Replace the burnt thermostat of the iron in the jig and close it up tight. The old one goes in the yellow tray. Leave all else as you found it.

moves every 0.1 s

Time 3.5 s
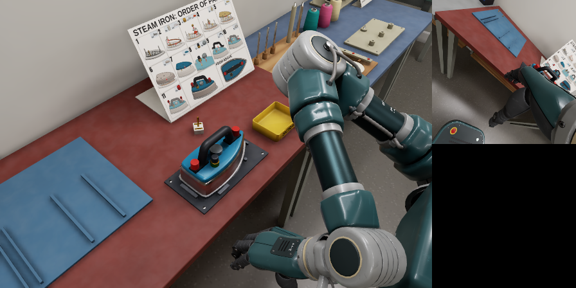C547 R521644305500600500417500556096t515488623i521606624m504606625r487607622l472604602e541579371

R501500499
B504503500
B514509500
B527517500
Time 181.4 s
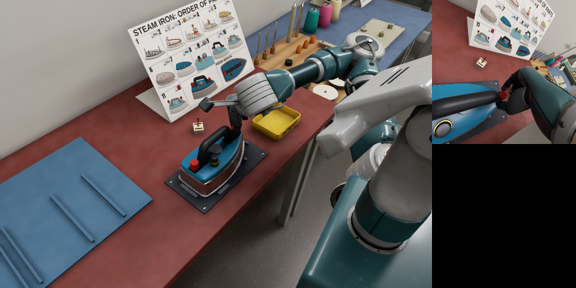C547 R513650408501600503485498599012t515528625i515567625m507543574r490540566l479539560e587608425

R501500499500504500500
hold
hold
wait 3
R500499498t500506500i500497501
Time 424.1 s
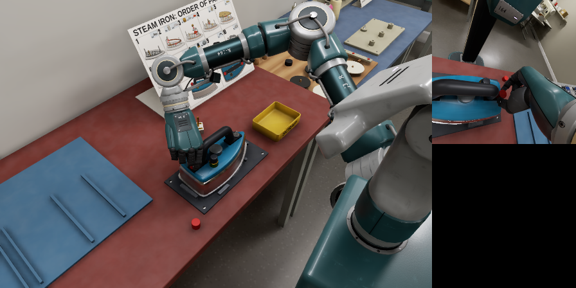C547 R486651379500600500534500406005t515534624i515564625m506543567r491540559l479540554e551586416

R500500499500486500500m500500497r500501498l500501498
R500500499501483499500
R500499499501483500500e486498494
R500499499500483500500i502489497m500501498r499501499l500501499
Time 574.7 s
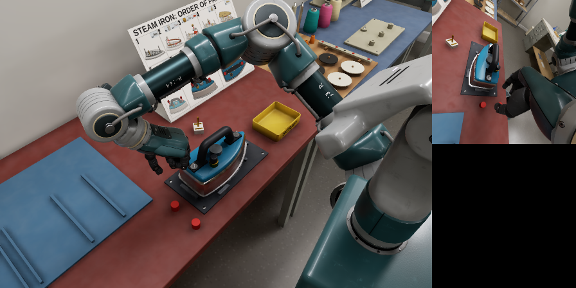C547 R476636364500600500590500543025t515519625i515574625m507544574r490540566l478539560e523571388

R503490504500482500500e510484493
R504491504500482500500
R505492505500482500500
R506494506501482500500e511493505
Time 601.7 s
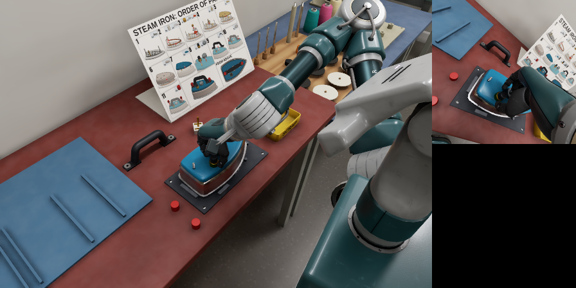C547 R498651382500600500429500570018t515524625i515570625m506544574r490540566l479539560e576583419

Ri500495500
Rt500505500i500495500
Rt500504500i500495500
Rt500504500i500495500
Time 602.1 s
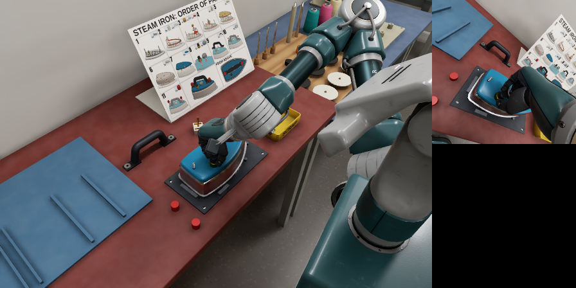C547 R499651382500600500429500570009t515529625i515564626m506544574r490540566l479539560e576583419

Rt500499500i500494500
Ri501494500
Rt500505499i500496499
Rt501510498i501493497m500500498r500500498l500500498
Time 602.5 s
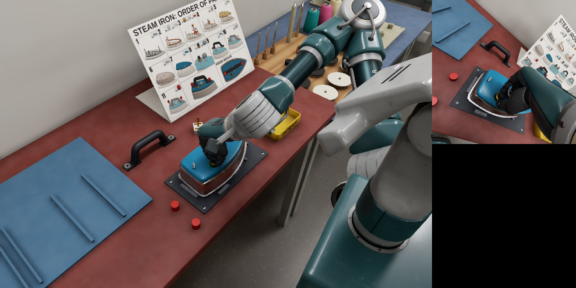C547 R498651382500600500429500570008t515529625i515560626m506544574r490540566l479539560e576583419

Rm500500497r500500497
Rt500509498i501492498m500500497r500500497l501500498
Rt500509498i501492498m500500497r500501498l501501498
Rr500501498
Rm500500498
Rt501510497i502491497l500500499
R501499499t501511497i502490497m500500498r500500499l500500499
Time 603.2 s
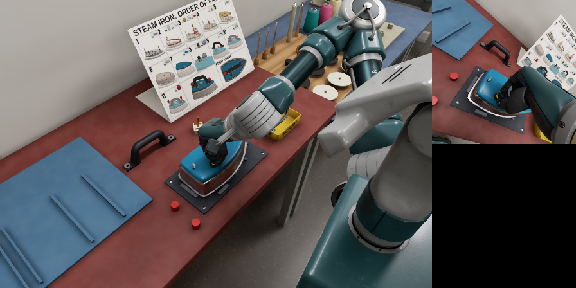C547 R499651382500600500429500570006t515531625i516560625m506544569r490541561l479540556e576583419

Rt501512496i502489496r500500498l500500498
R500498499t501513496i502488496m500500498
Rt501515496i502486495r500501498
hold
R500497499t501517495i502485495m500500498r500501498l500501499
Rt501518494i502484494
R500500499t501519493i502482493m500500498l500501498
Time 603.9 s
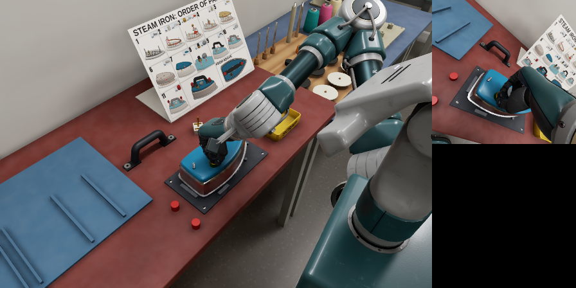C547 R499651382500600500429500570006t516531625i516559625m507544566r490542558l479541553e577583419

hold
R501499499t502521493i504481493m500501498r499501498
hold
hold
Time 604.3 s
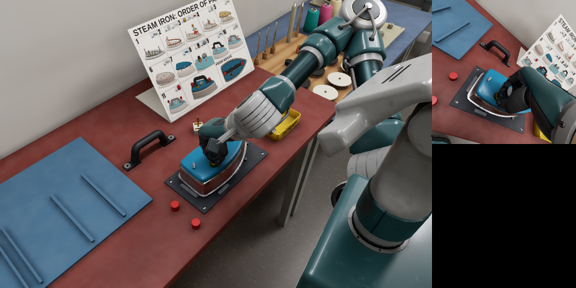C547 R499651383500600500429500571006t517532624i519559626m507545563r490543557l478541552e577583419

hold
R499499498501494500500
R499499498501489500500
R500499498500492500500
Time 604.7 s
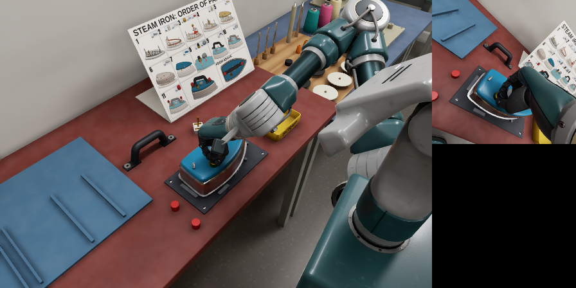C547 R499651383500600501423500564006t518531625i519559626m507545563r490543556l478541552e579584419

hold
hold
R499499498500493500500
R499499498500488500500
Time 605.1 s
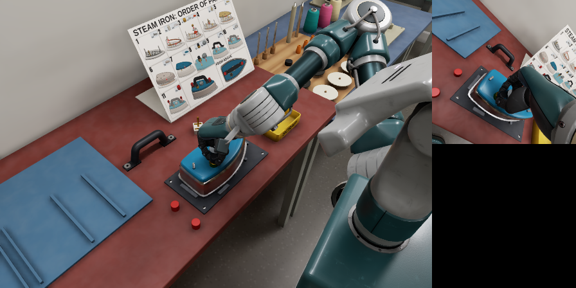C547 R499651382500600501419500558006t518531625i519559626m507545563r490543556l478541552e581585420

hold
R500500499500497500500
hold
hold
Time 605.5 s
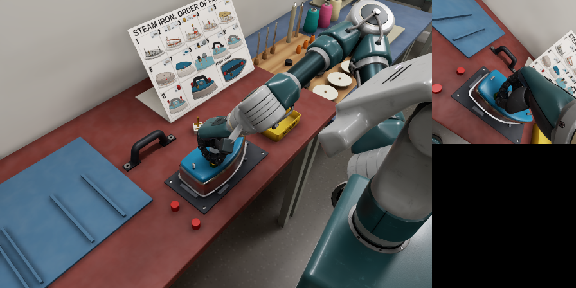C547 R499651382500600501416500554006t518531625i519559626m507545563r490543556l478541552e583587420

R500499498499494500500
R500499498500489500500
R500500499500492500500
hold
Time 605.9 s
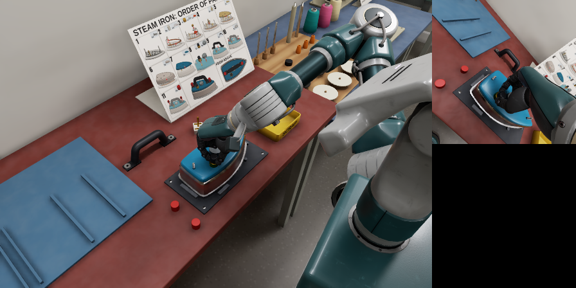C547 R498651382500600500411500545005t519532625i519559626m507545563r490543556l478541552e586589421

hold
R500499498500494500500
R500499498500489500500
R500499499500492501500
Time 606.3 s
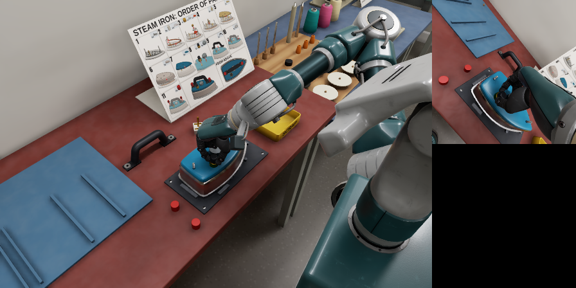C547 R498651382500600500407500537005t519532625i519559626m507545563r490543556l478541552e588591421

hold
R500500499500499500500
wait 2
Rt498516495i500485494l500500499
Rt499505499i499495499l500500499
Rt500499500i500501500l500500501
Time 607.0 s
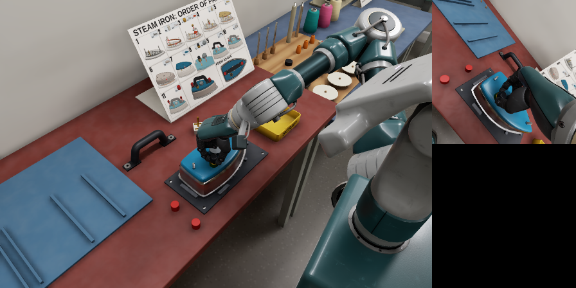C547 R498651382500600500406500535007t519530625i518559626m507545563r490543556l478541551e589592421

Rt500499500i501501500l500500501
Rt500499500i501502500
Rt499498500i500502500
Rt499495500i500506500m500500502r500499501l501500501
Rt497495499i498506499m500499505r500500503l500500503
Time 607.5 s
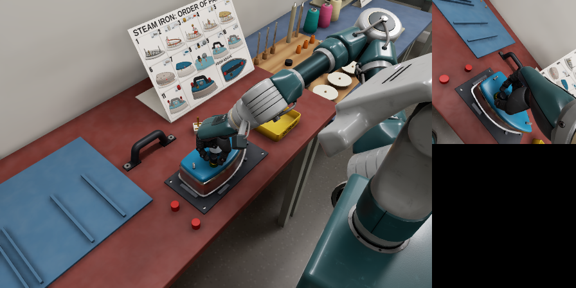C547 R498651382500600500406500535013t519526625i519564626m507545565r490542557l478541552e589592421

Rt497498499i497504499m500500506r500498506l501498505
Rt497501500i497502500m500500506r500499503l500499503
Rm500499505r501497504
Rt499501500m500499504r501498503l500500502
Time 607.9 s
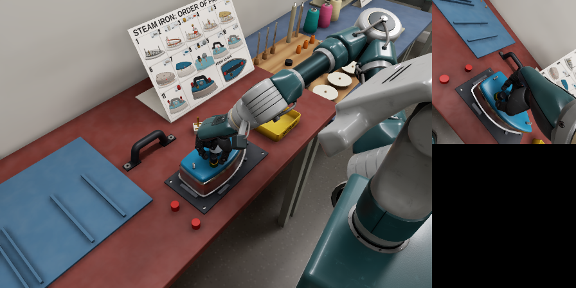C547 R498651382500600500406500535015t515526625i516568626m507544572r490540563l478540556e589592421

R500499499500501500500r500499503
R500499499500508500500r500501503l501499503
R500500498500515500500e487488498
R500500498501518500500
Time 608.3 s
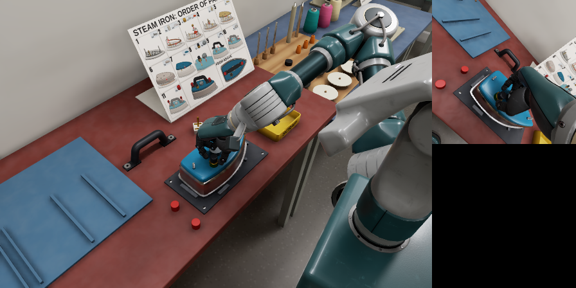C547 R498651382500600500413500549014t515526624i516568626m507544574r490540566l479539559e586589421

R500499499501519500500
R500499499500519500500
R501499499500519500500
R501500498500519499500
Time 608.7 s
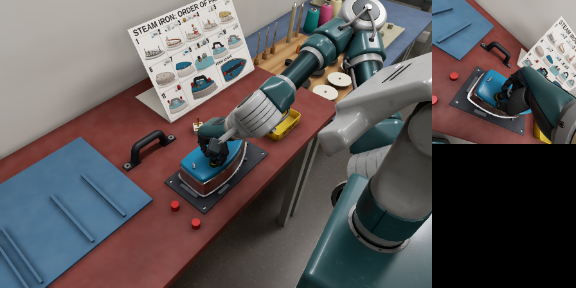C547 R499651382500600500430500572014t515526624i516568626m507544574r490540566l479539559e577584419

R500500498500518499500e479487493
R500500499501518500500
R501499499501518500500
R501499498500519500500
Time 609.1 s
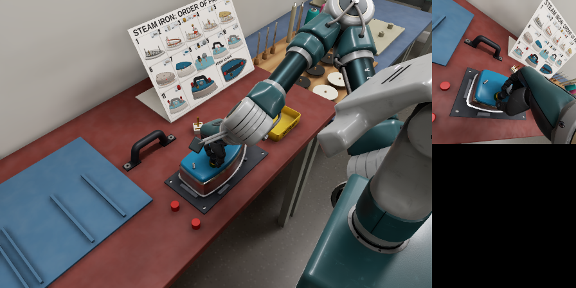C547 R499651382500600500452500588014t515526624i516568626m507544574r490540566l479539559e568579416

R500500498500519500500
R500500498500518499500
R500500499500518499500e483492492
R500499499500518500500
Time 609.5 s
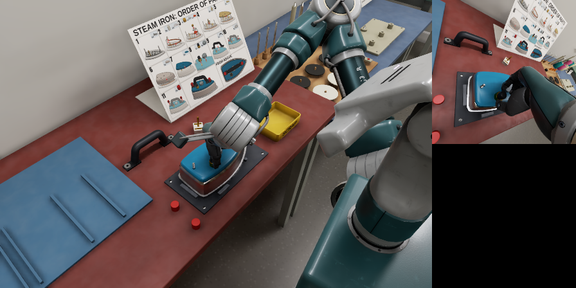C547 R499651382500600500479500598014t515526624i516568626m507544574r490540566l479539559e559576413

R500499499501519500500
R501500498500519500500
R501500498500518500500
R500499499500518500500
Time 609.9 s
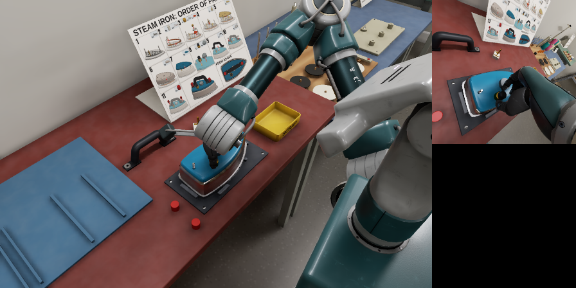C547 R499651382500600500507500600014t515526624i516568626m507544574r490540566l479539559e553574410

R500499499500519500500
R501500499500519499500
R501500499500518499500
R500500499500518500500e491498495
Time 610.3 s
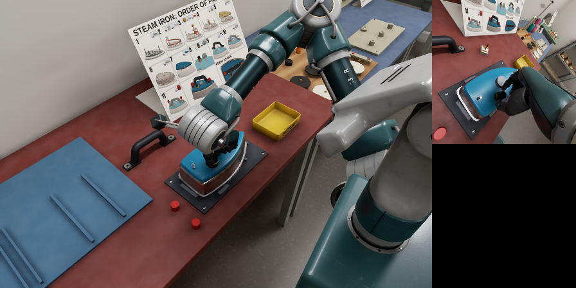C547 R499651382500600499534500594014t515526624i516568626m507544574r490540566l479539559e548574408

R500500499501518500500
R500499498501518500500
R500499498500519500500
R500500499500519500500
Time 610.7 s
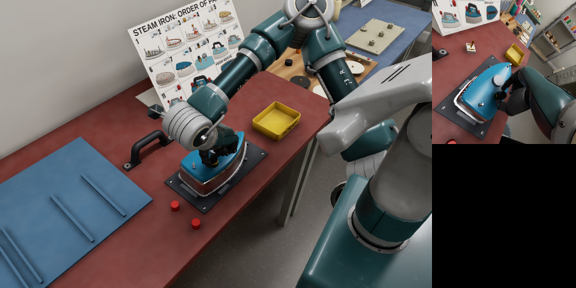C547 R499651382500600500559500580014t515526624i516568626m507544574r490540566l479539559e544574406

R501500499500518500500
R501500498500518500500
R500500498500519500500
R500499498500519500500e497500498
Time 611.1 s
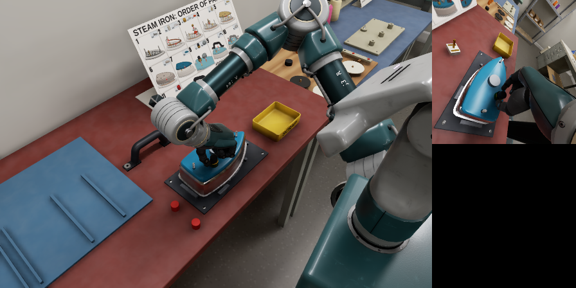C547 R499651382500600500580500561014t515526624i516568626m507544574r490540566l479539559e542575406

R500499499500518500500
R500499499500518500500
R501500499500518500500
R501500499500518500500
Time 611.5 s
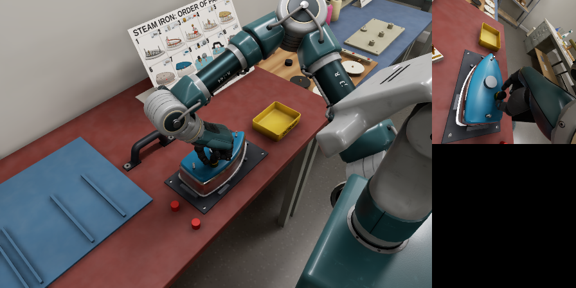C547 R499651382500600500593500537014t515526624i516568626m507544574r490540566l479539559e541575406

R500500499500519500500
R500500498500519500500
R500500498500517500500e502500501
R500499499500510500500
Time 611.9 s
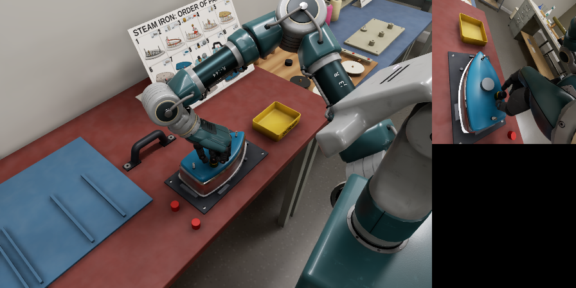C547 R499651382500600500599500511014t515526624i516568626m507544574r490540566l479539559e542576407

hold
R500499498500501500500
hold
hold
R501500499t500503500i500497500
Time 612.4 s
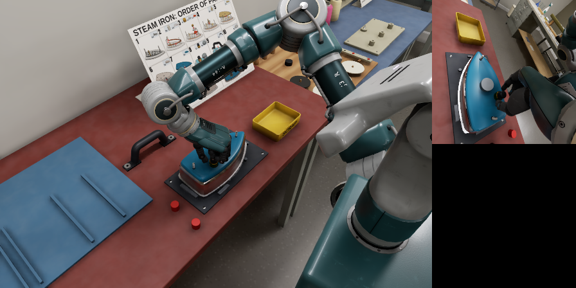C547 R499651382500600500600500510014t515526624i516568626m507544574r490540566l479539559e542576406

Rt500505500i500494500
Rt500505500
Rt500504500i500494500
Rt500502500i501494500
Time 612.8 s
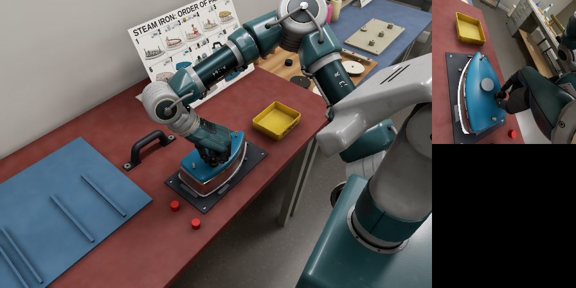C547 R499651382500600500600500510007t515531625i515562626m507544574r490540566l479539559e542576407

Rt500503499i500496499r500500499
Rt500508498i501492497m500500498r500500498l500500498
Rt501512496i502489495m500500497r500500497l501500497
Ri502489496m500500497r500500497
Rt501512496i502488496m500500497r500500497l501501497
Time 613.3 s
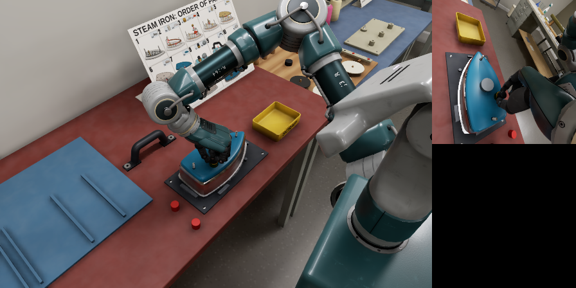C547 R499651382500600500600500510005t515532624i516561625m507544571r491540563l479539557e542576407

Rt501511497m500500497r500500497
Rm500500497r500500497l500500498
R500499499500498500500m500500497r499500497l500500498
R500499499500492500500
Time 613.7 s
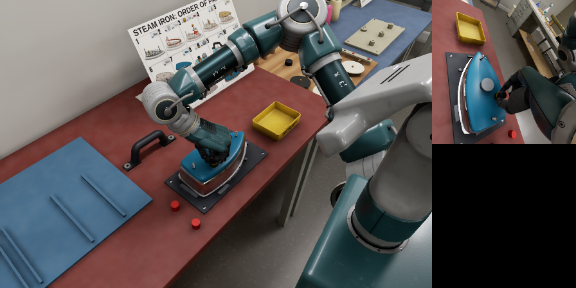C547 R499651382500600500599500511005t515532624i516561625m507544567r490540560l479540554e542576407

R500499498500485500500t500509498i501489497m500500497r500501497l500501498
R500499498500481500500t500506499i501493499m500500497r500501498
R501499499500480500500t499504499i501494499m500501499r500502499
R501500499500480500500i501493498m500500501r500501501l500500501
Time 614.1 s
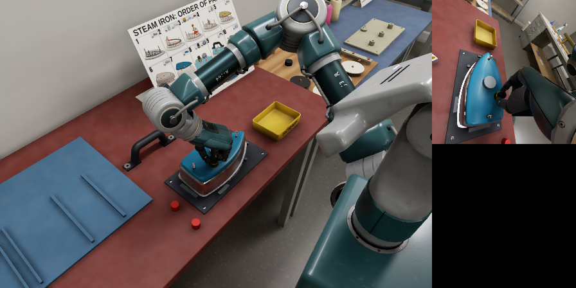C547 R499651382501600499593500536006t517532625i515561626m507544564r490541557l479541552e542575406

R500500499500481501500t497505499
R500500498501481500500t497506498e501496498
R501499498501481500500
R500499498500481500500
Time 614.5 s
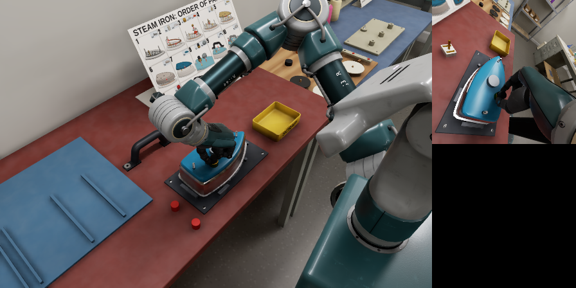C547 R499651382500600500579500561006t517532624i515561626m507544565r490542558l478541553e542574406

R500500499500481500500t497507498i502492498
R500500499500481500500
R500500499500481500500t497507498r500500499
R500500499500480500500t497508498i501490497m500501499l500501499
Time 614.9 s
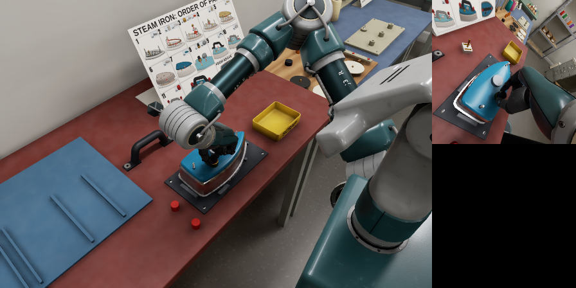C547 R499651382501600500559500581005t517532624i516561626m507544565r490542558l478541553e544574407

R501500498500480500500t497509498i501489497m500501498r499501498e508497502
R502500498500481500500t497510497i501489496l500501499
R502500498500481500500t496511497i502488496l500500499
R501500498500481500500
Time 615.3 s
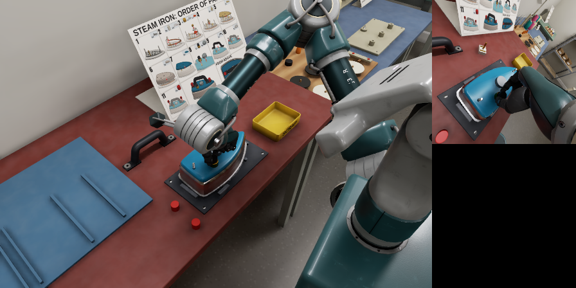C547 R499651382501600499533500595005t519533624i515560626m507545564r490543557l478542552e548574408

R501500499500481500500t494510497m500500499
R502500498500481500500
R502500498500481500500
R502500499500480500500
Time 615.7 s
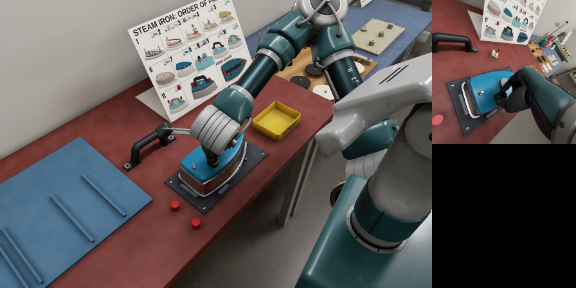C547 R498651382500600500505500600004t520534624i516560625m507545563r489543556l478542551e552575410

R503500499500480500500t492509497i502488496r500501499e517502507
R503500499500481500500
R503500499501481500500
R503500499501481500500
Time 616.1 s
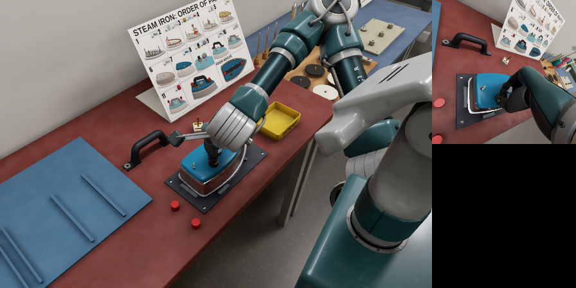C547 R498651382500600500475500597002t520534624i516558625m507545563r490543556l478542551e559576413

R504500499500481499500
R504500500500481499500
R504501500500481500500
R503501500500481500500
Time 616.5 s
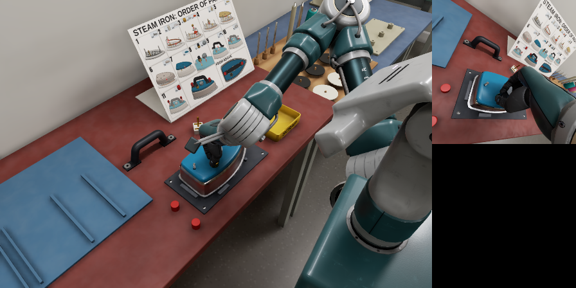C547 R498651382500600500449500586001t521535624i516557625m507545563r490543556l478542551e567579417

R503500501500481499500e526511507
R504500501500481499500
R504500501500481500500
R504500501500481500500t489508497i501491497
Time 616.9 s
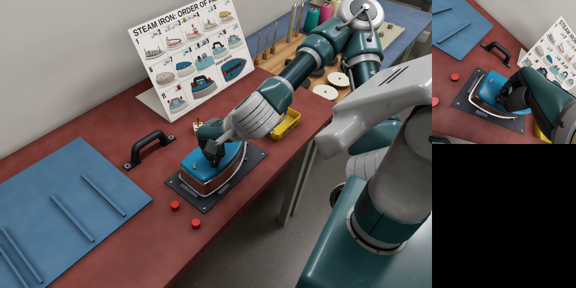C547 R498651382500600500426500568000t523537623i517556625m507545563r490543556l478542551e577584419

R503500501500481500500
R503500502500481500500e525513503
R503500502500482499500t493507498
R503500502500489499500
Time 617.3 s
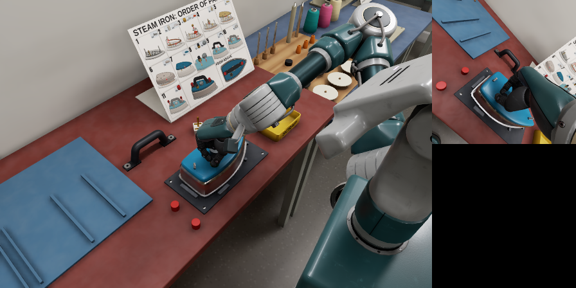C547 R498651381500600500410500544000t524539623i516556625m507545563r490543556l478542551e586589421

R502500502500496500500
hold
hold
R500500499500500500500
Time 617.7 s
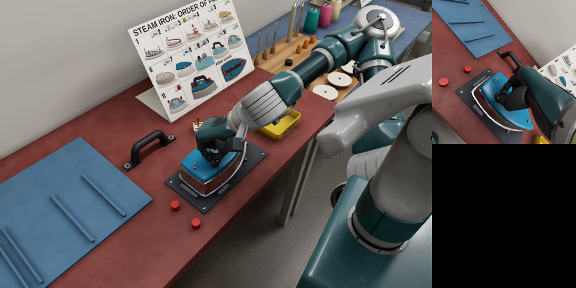C547 R498651381500600500408499540000t525539623i516556625m507545563r490543556l478542551e588590421

hold
hold
hold
R500500499500500500500
hold
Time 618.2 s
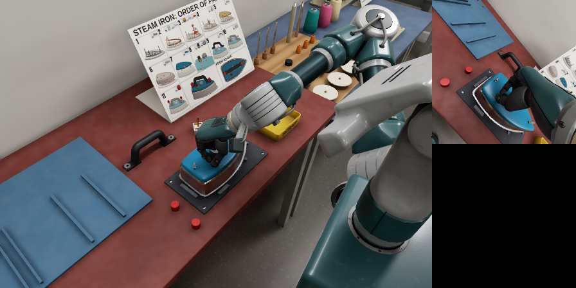C547 R498651381499600500408499539000t522539623i516554624m507545563r490543556l478542551e587590421

Rt494507498
Rt494506498i501492498
hold
Rt494505498i501494498m499500501r500499501
Rt494498500i500502500m499500502r500500503l501499503
Rt494490501i499511501m500499506r501497506l501498507
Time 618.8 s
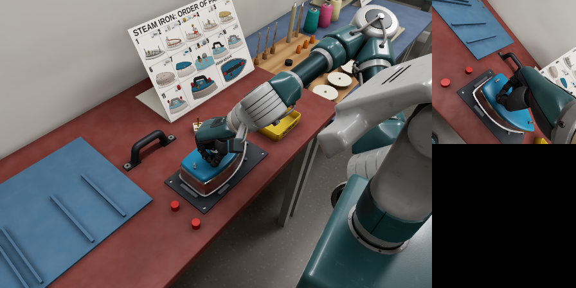C547 R497651381499600500408499539000t521539623i517554624m506545564r490543557l478541552e587590421

Rt494487501i499514501m500499510r500498505l500499505
Rt493487501r500499503
Rt494492500i499505500m500500505r500500502l500500502
R500499498t498498500r500500502
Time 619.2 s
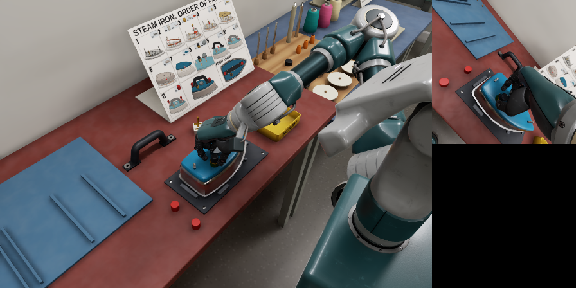C547 R498651381499600500408499539016t514525624i516567625m506544574r490541563l478540557e587590421

Rt501501500r500500502
Rr500500502l501500501
Rr500500502
R501500500500506499500
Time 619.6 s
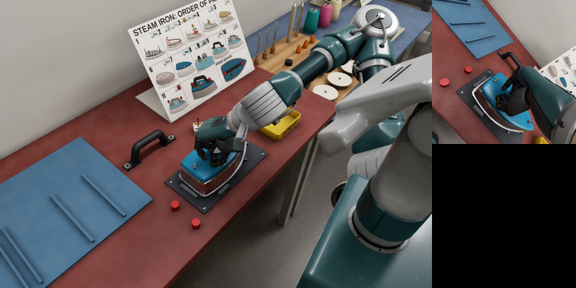C547 R498651381499600500408499540015t515526624i515567625m507544574r490541565l479540559e587590421

R502500502500514499500l500499501
R502500502500518500500
R501500501500519500500
R501499499500519500500
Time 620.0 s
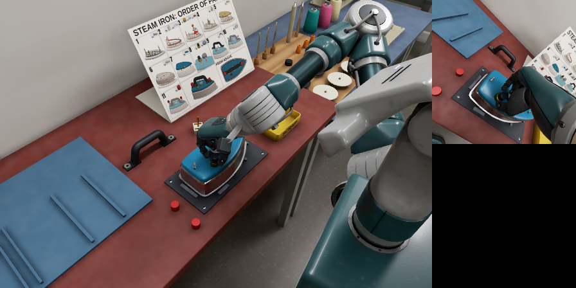C547 R498651382500600500420500560015t515526624i515567625m507544574r490541566l479539560e581587420

R501499498501519500500e479485494
R501499499501519499500
R500499499500519499500
R500499499500520500500
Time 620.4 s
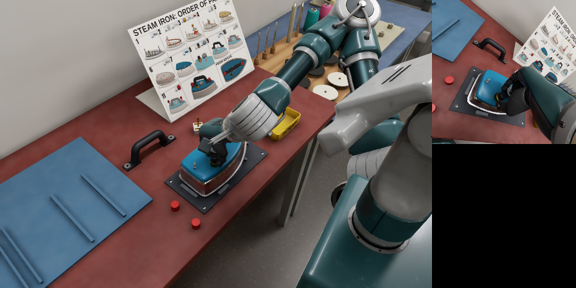C547 R499651382500600500441500581015t515526624i515567625m507544574r490541566l479539560e571581418

R501500499500519500500
R500500499500519500500
R500500499501519500500
R500499498501519499500e481491491
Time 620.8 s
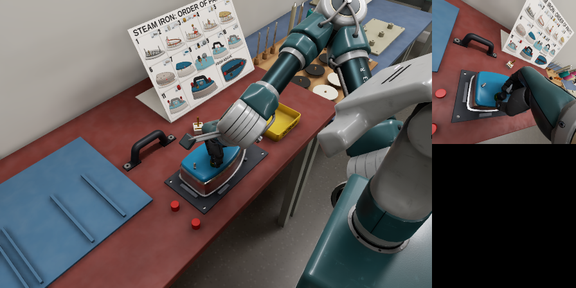C547 R499651383500600500467500594015t515526624i515567625m507544574r490541566l479539560e562578415

R501499498500519499500
R501499499500519500500
R500500499500519500500
R500500499500519500500
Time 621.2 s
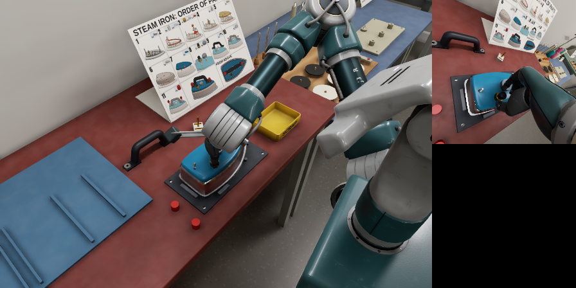C547 R499651383500600500495500600015t515526624i515567625m507544574r490541566l479539560e555575411

R500500499500519500500
R501500498500519499500e487496494
R501499498500519499500
R500499499501519500500
